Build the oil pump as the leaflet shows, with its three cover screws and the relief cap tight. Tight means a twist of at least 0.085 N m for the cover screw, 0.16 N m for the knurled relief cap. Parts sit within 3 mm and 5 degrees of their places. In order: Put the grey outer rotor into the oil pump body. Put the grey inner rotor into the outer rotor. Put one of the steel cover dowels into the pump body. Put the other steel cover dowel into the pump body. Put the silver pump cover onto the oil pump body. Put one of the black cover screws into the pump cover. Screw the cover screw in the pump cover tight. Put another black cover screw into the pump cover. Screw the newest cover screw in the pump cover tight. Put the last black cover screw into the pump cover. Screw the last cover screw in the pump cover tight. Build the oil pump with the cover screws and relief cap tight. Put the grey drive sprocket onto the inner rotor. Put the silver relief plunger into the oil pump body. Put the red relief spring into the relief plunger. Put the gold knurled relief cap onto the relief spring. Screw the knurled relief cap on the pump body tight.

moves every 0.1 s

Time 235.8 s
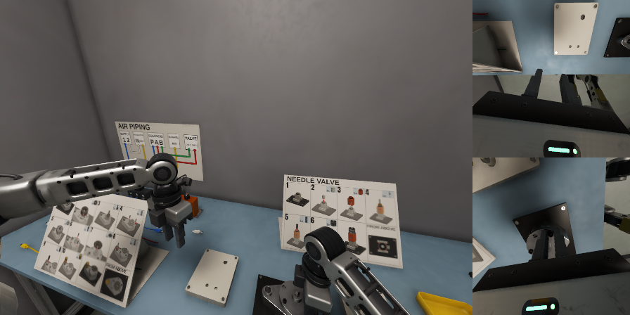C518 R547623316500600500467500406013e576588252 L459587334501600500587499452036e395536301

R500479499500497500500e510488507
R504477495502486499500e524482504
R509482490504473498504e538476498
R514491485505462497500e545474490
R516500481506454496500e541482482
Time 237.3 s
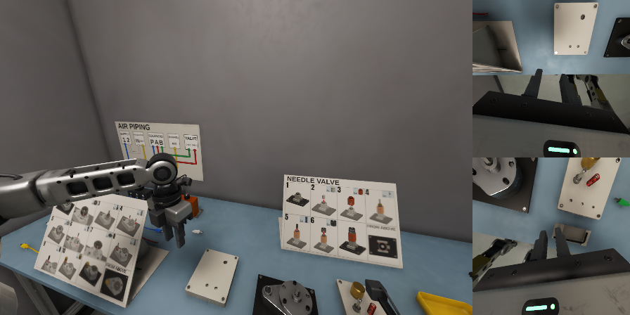C518 R567618292508594533597485519017e618565225 L459587334501600500588499452036e395536301

R517504480502453479500
R517504480502454478500
R516508482502456477500
R514514483501461478500
R509518489501475486500
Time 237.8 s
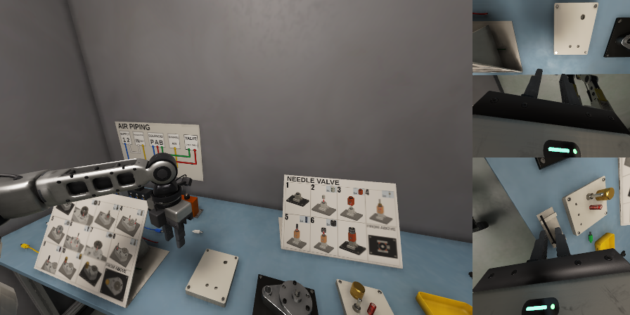C518 R577622281512587547533452581017e623558209 L459587334501600500588499452036e395536301

R504519495500489494500
R501513499
hold
R500500500500500500500
hold
R500501500500500500503
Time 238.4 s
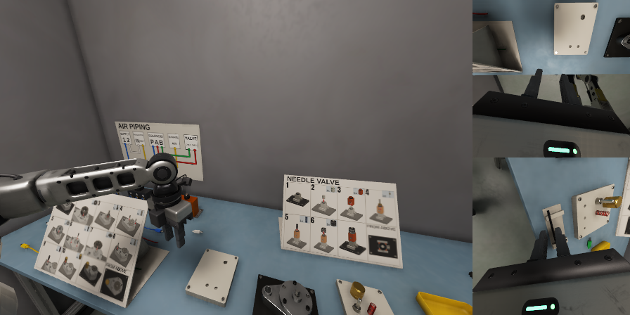C518 R578627280512587548521450584017e623559207 L459587334501600500588499452036e395536301

R501505503
R502510506500500500495e499502507
R502513508
R502513509
R502512507
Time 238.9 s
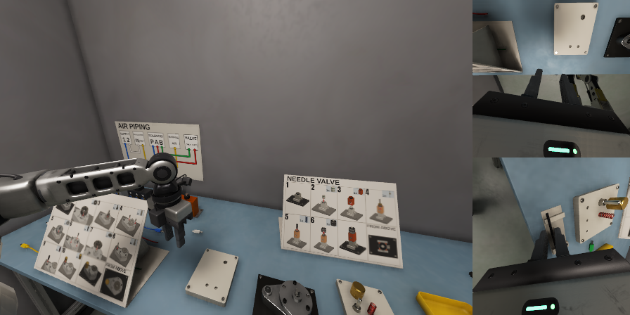C518 R579632283512587548521450584015e622561210 L459587334501600500588499452036e395536301

R501509505
R501505503
hold
R500501501
R500500500500500500485
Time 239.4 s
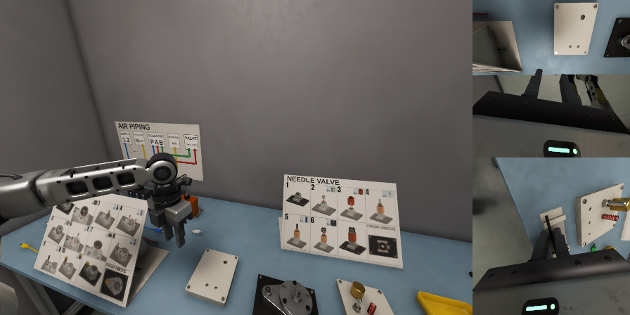C518 R579635284512587548521450584015e622562211 L459587334501600500587499452036e395536301

R500500500
hold
hold
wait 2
R500490500
R500479501500501501500
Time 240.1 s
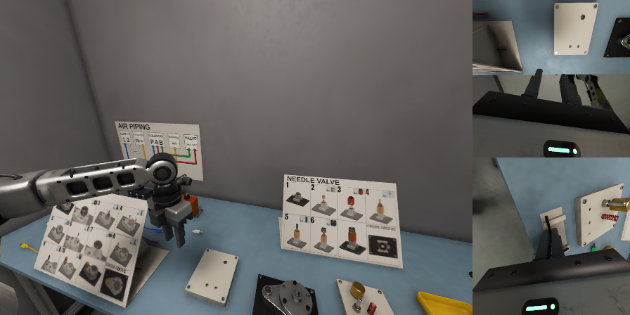C518 R579633284512587548521450584004e622561211 L459587334501600500588499452036e395536301

R498466505501504504500
R495458511503509510500
R490460523505519521500
R486468534506528531500e501495509
R483478540505532538500
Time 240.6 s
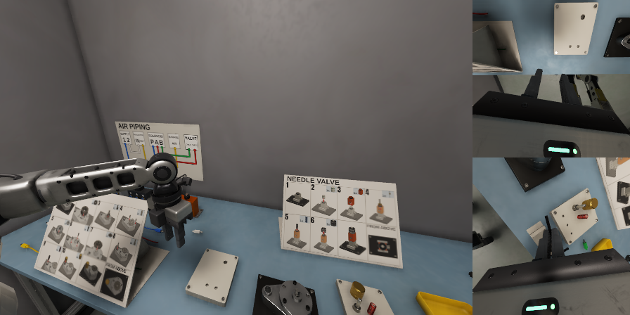C518 R575615293500585552556457571004e623556213 L459587334501600500588499452036e395536301

R482486541504533540500
R482490541502533542500
R483491541499532543500
R483491541496531543500
R483491541494530543500
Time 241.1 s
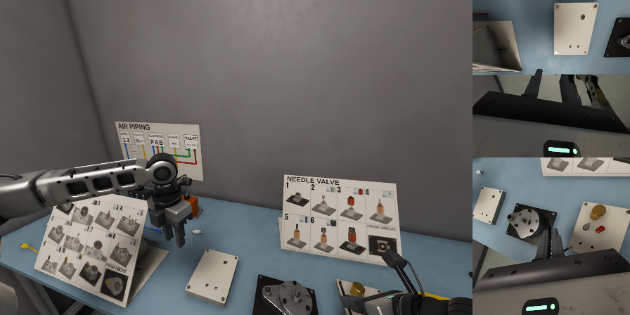C518 R566609313474576559596513526004e619565221 L459587334501600500587500452036e395536301

R482491541492528544500
R482491541490526545500e484518522
R483492541487524545500
R485496539486522542500
R489507527489515530500
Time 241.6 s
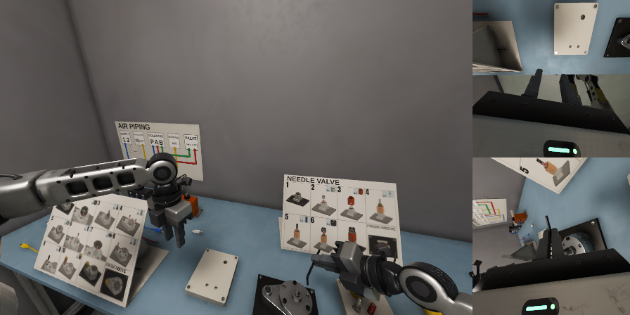C518 R556604337447555565548582470004e609574233 L459587334501600500588500452036e395536301

R493519514494508517500
R497522505498503507500
R499519501
R500511500
hold
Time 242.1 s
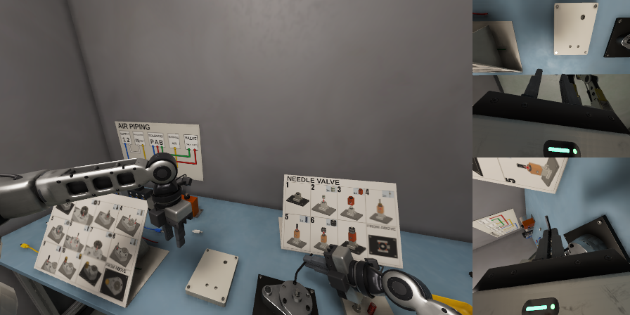C518 R554612341444550566532587462004e604581235 L459587334501600500588499452036e395536301

hold
hold
R501501500
hold
R500502500
R500503500
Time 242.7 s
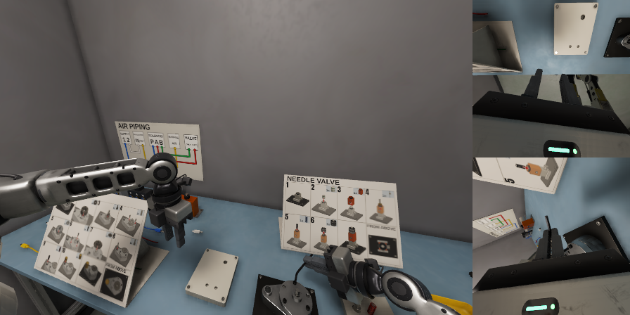C518 R554613341444550566532587462004e604581235 L459587334501600500588499452036e395536301

hold
R500501500
hold
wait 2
R499500501
hold
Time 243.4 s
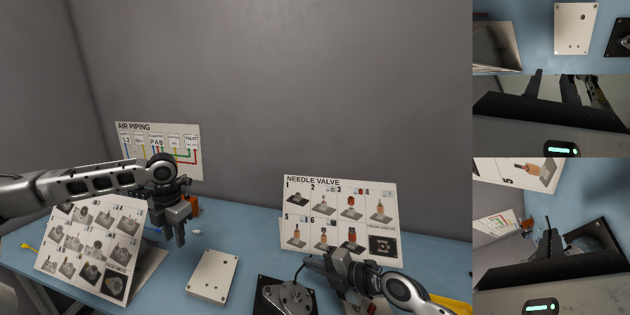C518 R554614341444550566532587462004e603581235 L459587334501600500588499452036e395536301

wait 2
R501501500
R501502500
R500503500
R500502500
hold
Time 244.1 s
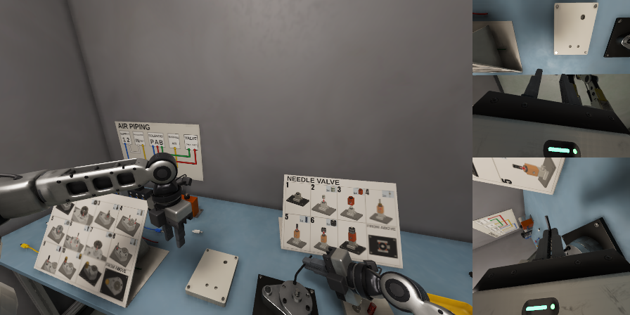C518 R554615341444550566532587462004e603581235 L459587334501600500588499452036e395536301

hold
R502501498500505500500
R504501496500510500500
R504501495500512500500
R504500495500512500500
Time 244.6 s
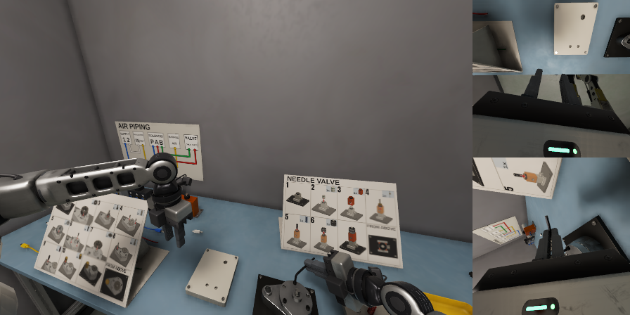C518 R555615340452550572528587459004e605582232 L459587334501600500588499452036e395536301

R503500495500511500500
R503500495500512500500
R503500494499512500500
R503500494499512501500
R502500493500512501500
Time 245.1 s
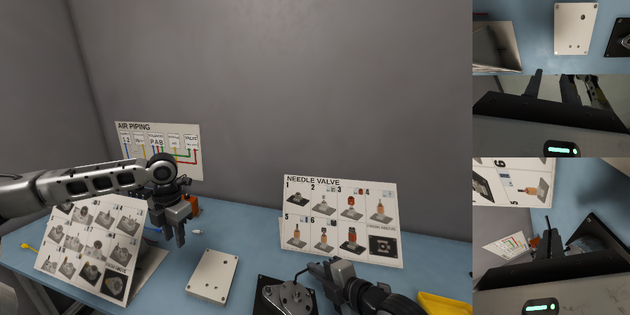C518 R557615337469550581519587454004e601589226 L459587334501600500588499452036e395536301

R502500494500511501500
R502500495499507501500
hold
hold
R499500501500496500500
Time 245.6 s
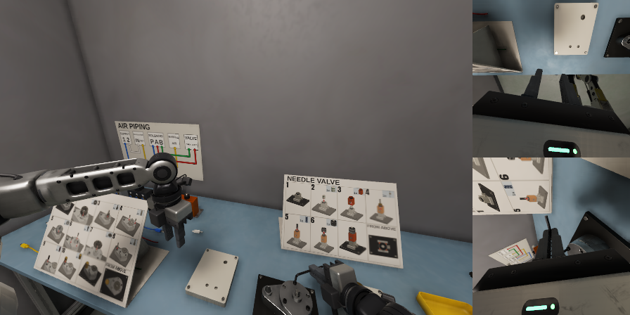C518 R557615336478550584513587452004e597594223 L459587334501600500588499452036e395536301

R498500503500491500500e515484508
R498500504500489500500
R498500504499490500500
R499499502499494500500
hold
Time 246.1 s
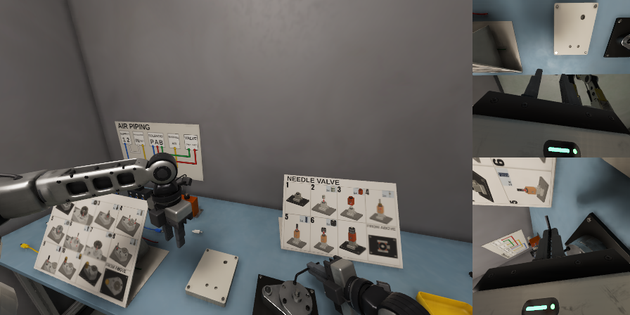C518 R557615338465550579520587454004e603586227 L459587334501600500588499452036e395536301

R500498500
R500494500
R500488500
R500483500500499500500
R497479499500497500500
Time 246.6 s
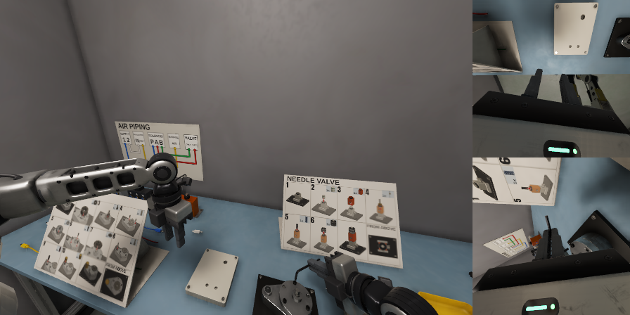C518 R556610338465550579520586454004e604585228 L459587334501600500588499452036e395536301

R493478498500494499500
R487485496499489498500
R483495494498485498500
R482500493499483499500
R481500493500483500500
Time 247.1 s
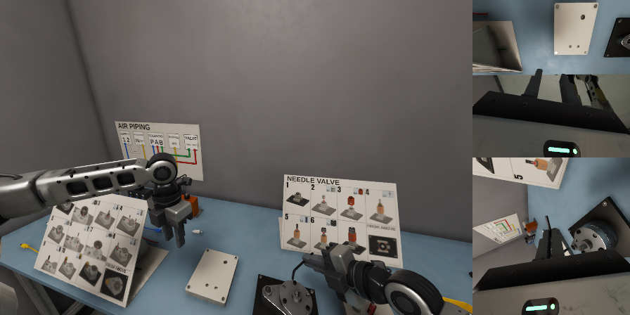C518 R551604336453552571530585457004e608578232 L459587334501600500588499452036e395536301

R481499493501483500500
R481502493501483500500e498497508
R485509494501487501500
R491516496501492501500
R496519498
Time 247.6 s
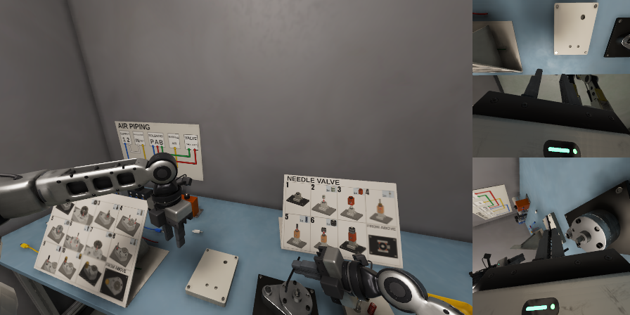C518 R542608332434551555540586469004e606578235 L459587334501600500588499452036e395536301

R499517500
R500511500500500500500
hold
hold
R501500498
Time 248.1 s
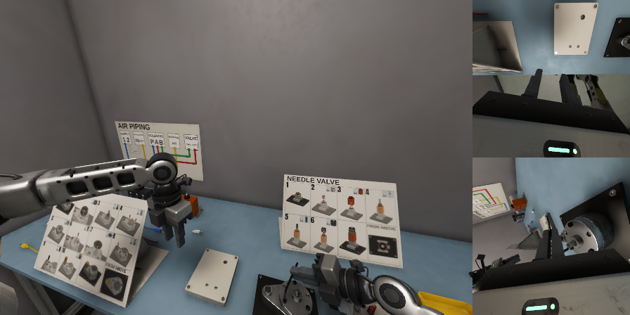C518 R541612332434551555540586470004e604581234 L459587334501600500588499452036e395536301

R502501497
R502502498
R501502500
hold
hold
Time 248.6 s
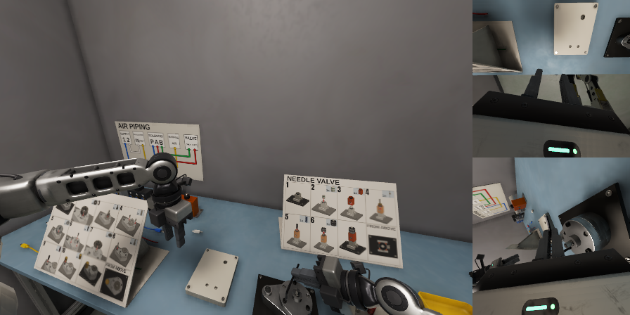C518 R542613331434551555540586469004e604581234 L459587334501600500588499452036e395536301

hold
R499501500
hold
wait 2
R499500500
R499500501
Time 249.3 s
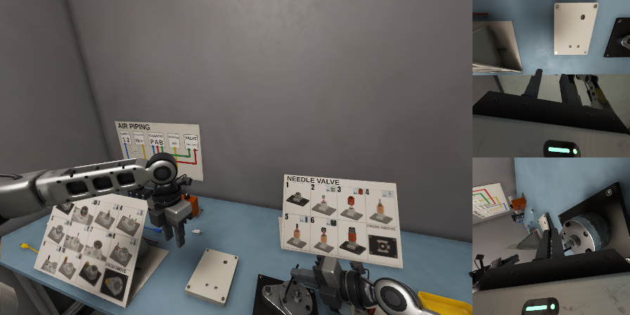C518 R541614331434551555540586469004e604581234 L459587334501600500588499452036e395536301

hold
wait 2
R500501500
R500502500
R500503500
R500502500
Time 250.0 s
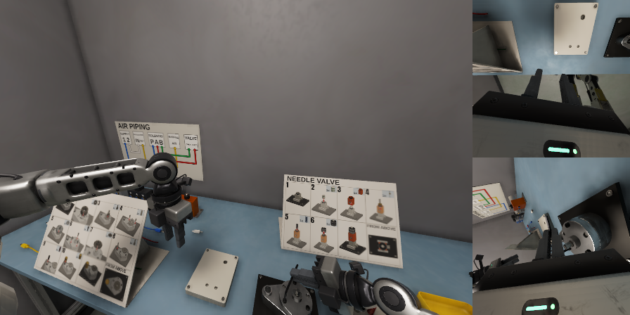C518 R541614331434551555540586470004e604582234 L459587334501600500588499452036e395536301

R499502500
hold
hold
R502500498500505500500
R504500497500510500500
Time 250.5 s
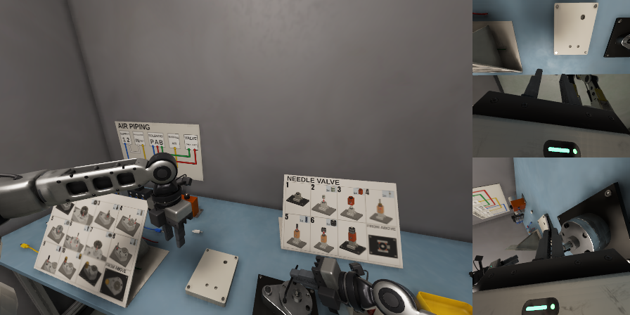C518 R542615331435551557540586468004e604582233 L459587334501600500588499452036e395536301

R504500496500512500500
R504500496500511500500
R504500495500511501500
R504500495499512501500
R503500494499512501500
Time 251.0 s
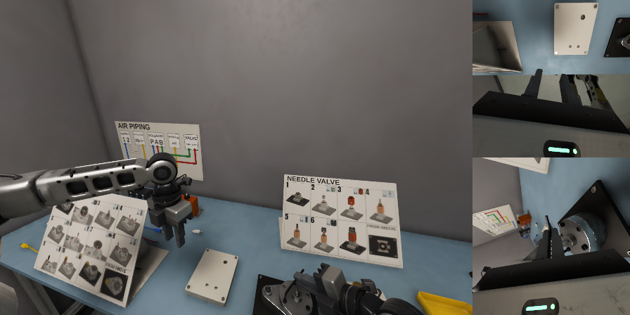C518 R544615329449550570532586461004e605584227 L459587334501600500588499452036e395536301

R503500494499512500500
R503500494499512500500
R503500494499511501500
R502500496500507501500
hold
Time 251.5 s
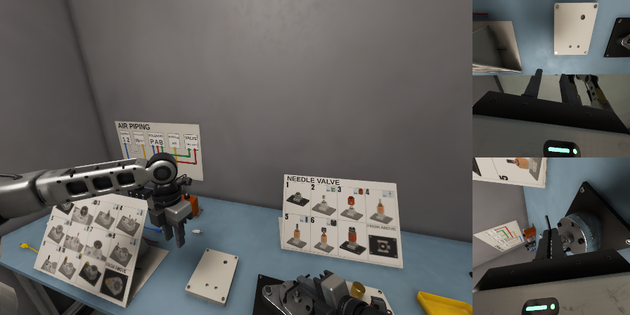C518 R545615327463550578524586456004e600592221 L459587334501600500588499452036e395536301

hold
hold
R499500500499496501500
R497500502499492501500e513484510
R496500503499489500500
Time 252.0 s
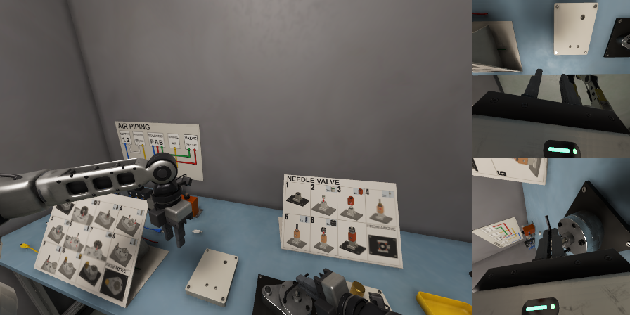C518 R545615328458550575527586458004e602589223 L459587334500600500588500452036e394536301

R496500503500490500500
R498500501500494500500
R499499500
R499497500
R500494500
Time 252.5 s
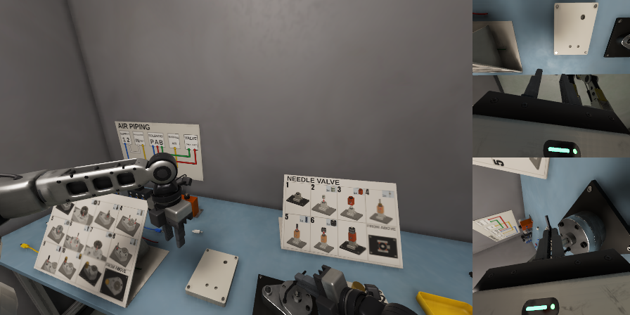C518 R544614329452550572530586460004e605584226 L459587334501600500587499452036e394536301

R500488500
R501484500500499500500
R503479500500497500500
R506478500499495499500
R510486500499490498500
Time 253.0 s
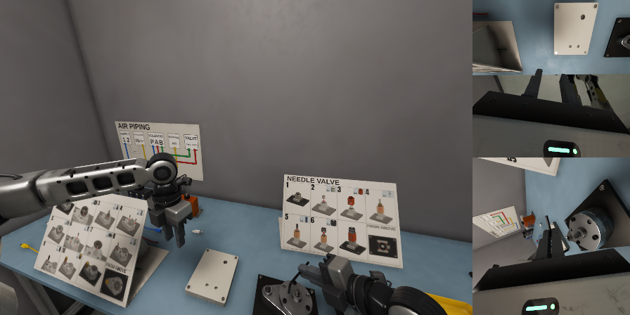C518 R546605329448551569533586461004e609579228 L459587334501600500588499452036e395536301

R515495500500485498500
R518499500501483499500
R518501500501483500500
R511508499501487500500
R506517499501493500500
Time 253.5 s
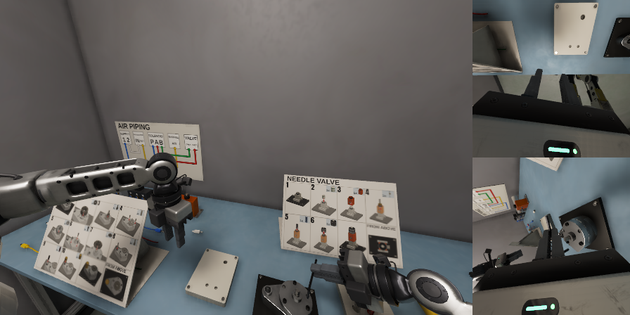C518 R553607329433552553544586472004e611575230 L459587334501600500588499452036e395536301

R502520499501497500500
R501517500
R500510500
hold
hold
R499500499500498500500
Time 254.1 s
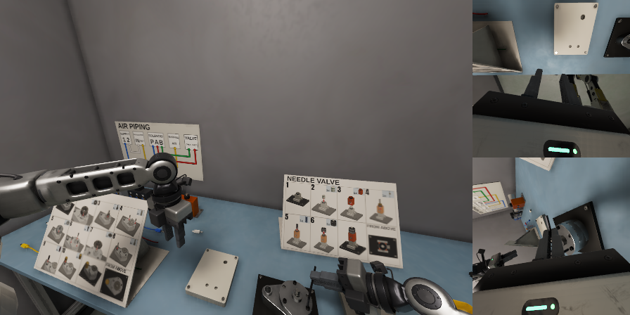C518 R554612329432551553544586473004e608578230 L459587334501600500588499452036e395536301

R499501500500497500500
R500502500
R500502500
hold
hold
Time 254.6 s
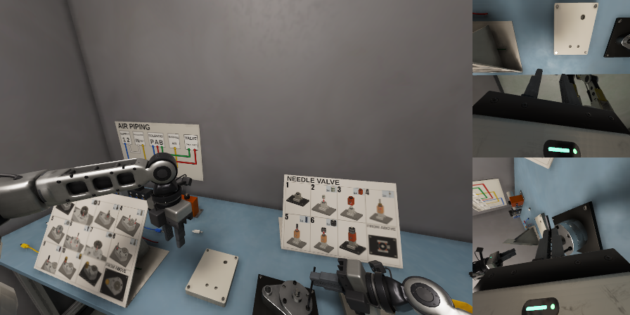C518 R554613328431551551545586475004e608579230 L459587334501600500588499452036e395536301

hold
R500502500e501497502
R500503500
R501503500
R500503500
R499502500
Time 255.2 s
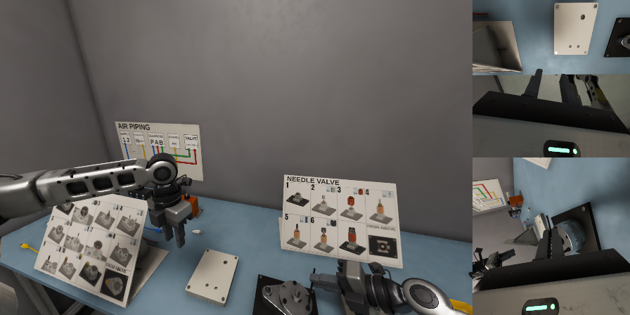C518 R554615328431551551545586475004e608578231 L459587334501600500587499452036e395536301

hold
hold
R502501499500505499500
R504501498500510499500
R505501496500512500500
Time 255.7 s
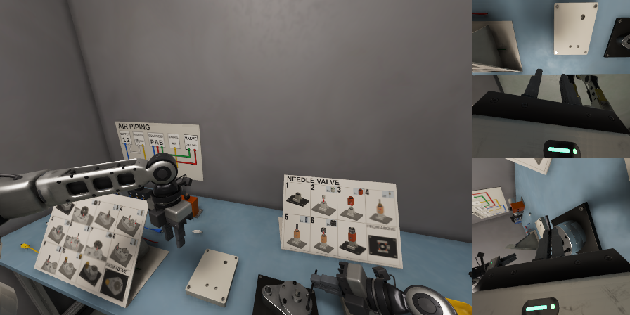C518 R555615328436551557542586471004e609578228 L459587334501600500587499452036e395536301

R505501496500512500500
R505501496499511500500
R505501496499512500500
R505501495499512500500
R504500494500512500500
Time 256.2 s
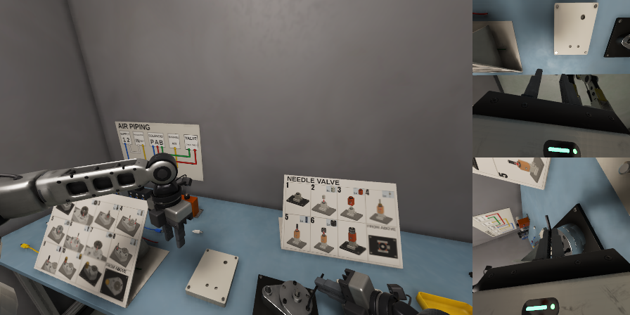C518 R557615326450551570535586462004e613576222 L459587334501600500588499452036e395536301

R504500494499512500500
R504500494499511501500
R503500495499507501500
hold
hold
hold
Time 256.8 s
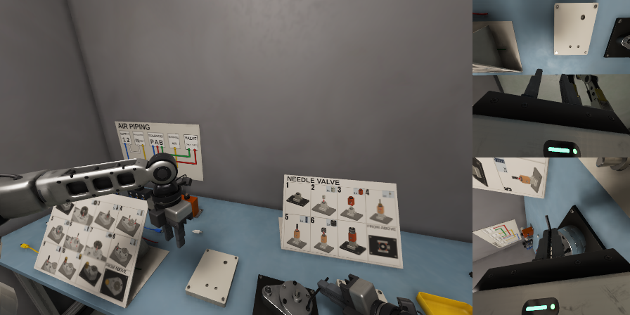C518 R558615325459551576530586458004e611580218 L459587334501600500588499452036e395536301

R499500500499496500500
R497500501499491500500
R496500502499489500500
R496500503499489500500e506485513
R497500502500493500500e503490509
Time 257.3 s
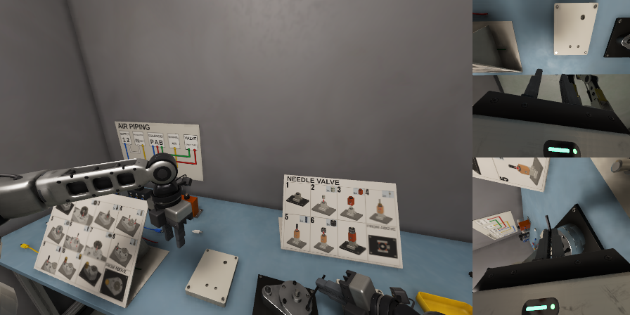C518 R557615326450551569535586462004e614574223 L459587334500600500588500452036e394536301

R499499500
R500497499
R500494499
R500487500
R501480499500499499500
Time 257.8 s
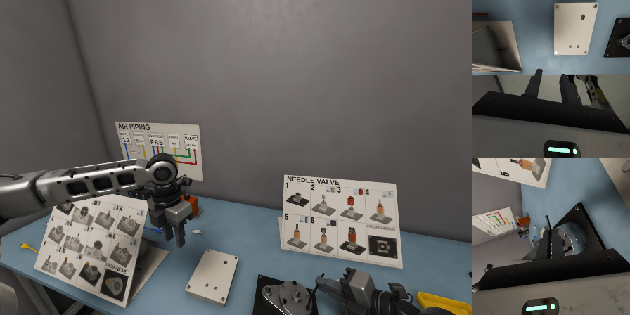C518 R557613326448551568536586463004e615572223 L459588334501600500587499452036e395536301

R503476495503496491500
R506476488507491482500
R510488479511484471500
R513502473513479462500
R515509470513475458500
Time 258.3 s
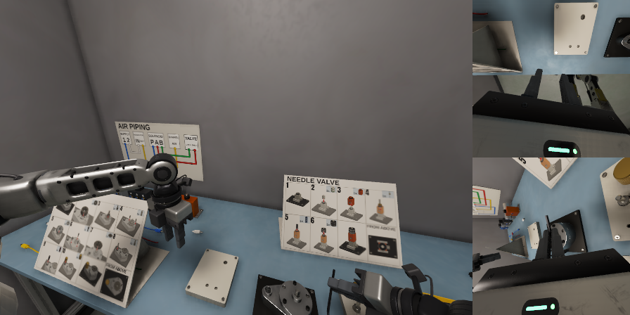C518 R561605318456561567573567487004e620564218 L459588334501600500587499452036e395536301

R515510470512473457500
R516511470510472457500
R516511470508471458500e507481488
R516510470506469459500
R516510470504468460500
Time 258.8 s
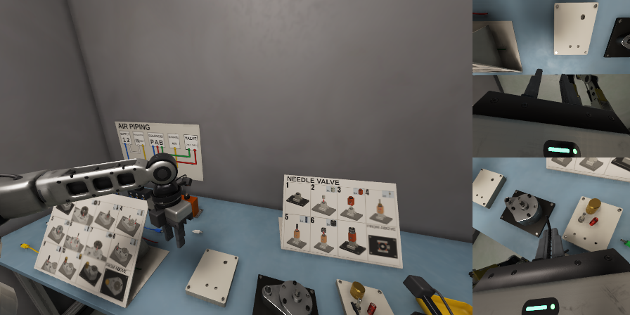C518 R569610303474574562593502536004e624554210 L459587334501600500588499452036e395536301

R515510470502467460500
R515511470500467461500
R514518471498468464500
R513526475497471468500
R508532484497480480500
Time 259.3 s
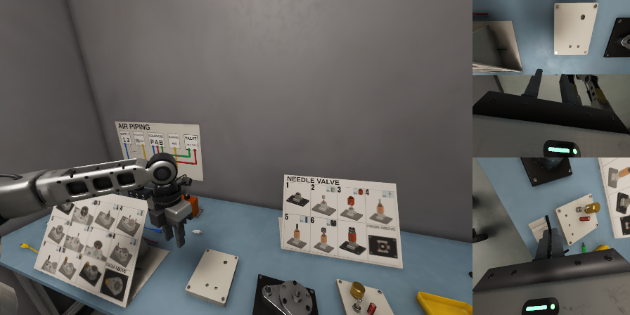C518 R577617288495584555538451578004e625551205 L459587334501600500588499452036e395536301

R503535492498491491500
R501531497
R500524499e498509505
R500516500
R500510500
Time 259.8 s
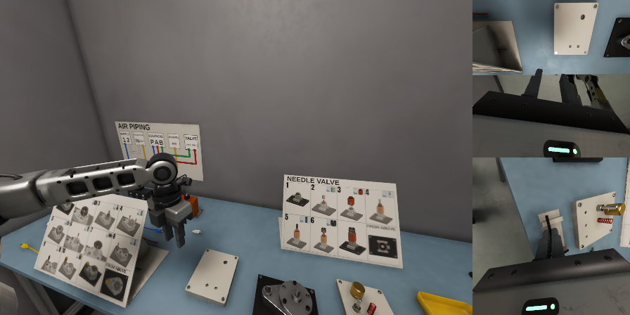C518 R579633284500585553521449583004e624556208 L459587334501600500588499452036e395536301

R500505500500500500500
hold
hold
R500500500500500500514
R500500500500500500510
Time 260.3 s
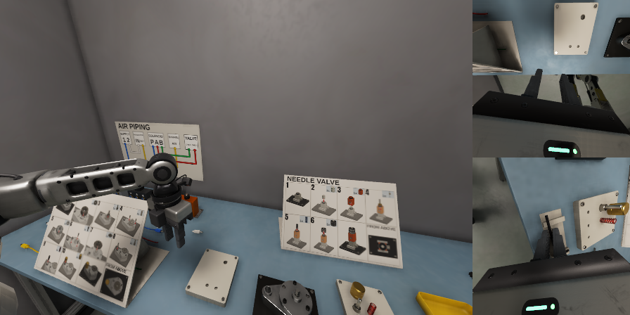C518 R579634284500585553521448583019e624557208 L459587334501600500588499452036e395536301

hold
hold
R500497498
R500492495
R500488492
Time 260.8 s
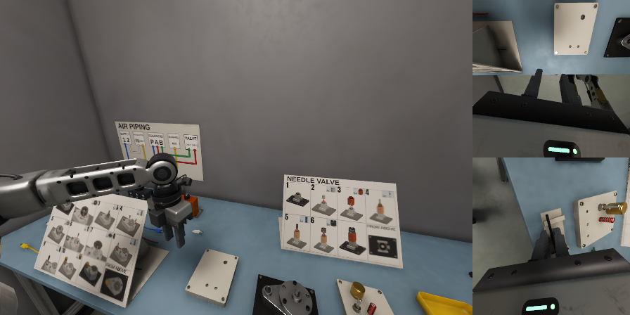C518 R579632283500585553521448583014e624556207 L459587334501600500588499452036e395536301

R500487492
R500486494
R500482497
R501474498499502502500
R503464497498506504500
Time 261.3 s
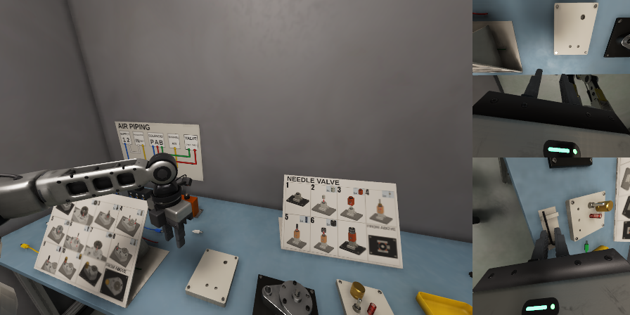C518 R579621280500585552524450583014e625551202 L459587334501600500588499452036e395536301

R507457494496513507500
R511456489493522512500
R514460484490530516500
R516466480488536518500
R518472478487540517500
